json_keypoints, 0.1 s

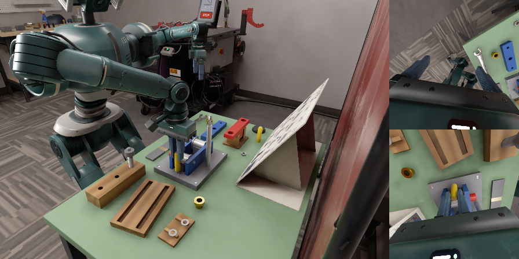R 455 -83 90, 0 0 -100, -100 0 0, 16. L 210 430 181, 0 0 -100, 71 -71 0, 110. Base. Camera 827 -572 522, -47 74 -49, 84 54 1
{"right": {"points": [454.6, -82.5, 209.6, 472.6, -82.6, 89.7, 437.1, -82.5, 89.6]}, "left": {"points": [210.0, 430.0, 301.3, 256.3, 383.8, 181.6, 164.3, 475.6, 181.1]}, "base": [0.0, 0.0, 0.000]}

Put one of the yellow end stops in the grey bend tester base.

{"right": {"points": [454.6, -82.6, 207.6, 465.1, -82.6, 87.6, 444.7, -82.5, 87.6]}, "base": [-0.3, 0.0, 0.000]}
